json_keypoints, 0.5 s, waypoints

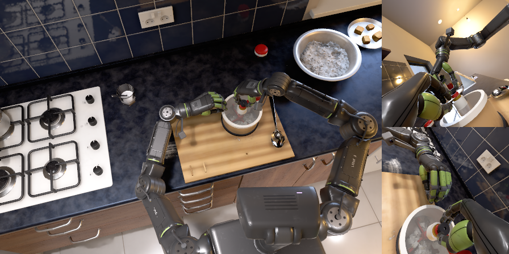R 558 -137 160, -1 0 -100, 76 66 -1, 20, tips 15 30 124, 23 64 125, 7 66 125, -10 40 61, -21 40 56. L 561 -50 149, -1 -81 -58, 0 58 -81, 3, tips 15 -38 124, 21 -55 125, 4 -55 125, -12 -56 122, -28 -58 109. Base. Camera -39 186 1263, 44 -7 -89, -25 -97 -4
{"right": {"points": [559.5, -137.1, 279.6, 542.9, -150.2, 159.8, 573.5, -123.7, 159.5], "thumb": [15.0, 30.0, 123.8], "index": [23.4, 64.5, 124.7], "middle": [6.6, 66.4, 125.2], "ring": [-9.8, 39.9, 61.5], "little": [-21.0, 40.1, 55.5]}, "left": {"points": [561.8, 47.7, 218.9, 560.9, -43.5, 140.2, 560.8, -56.6, 158.5], "thumb": [14.6, -37.8, 124.4], "index": [21.2, -55.5, 125.4], "middle": [4.3, -55.1, 124.9], "ring": [-12.5, -55.7, 121.5], "little": [-28.0, -58.4, 109.3]}, "base": [0.0, 0.0, 0.000]}

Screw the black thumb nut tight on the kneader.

{"right": {"points": [560.4, -136.7, 280.4, 547.5, -133.0, 160.4, 571.9, -140.1, 160.3], "thumb": [16.7, 41.3, 120.6], "index": [22.4, 57.9, 123.0], "middle": [6.2, 56.8, 121.6], "ring": [-9.7, 41.0, 57.2], "little": [-20.9, 40.5, 52.6]}, "left": {"points": [561.5, 47.5, 218.6, 560.7, -43.8, 139.9, 560.6, -56.8, 158.3], "thumb": [14.6, -37.8, 124.5], "index": [21.0, -55.7, 124.9], "middle": [4.3, -55.3, 125.0], "ring": [-12.5, -55.7, 121.6], "little": [-27.9, -58.6, 109.3]}, "base": [0.0, 0.1, 0.000]}
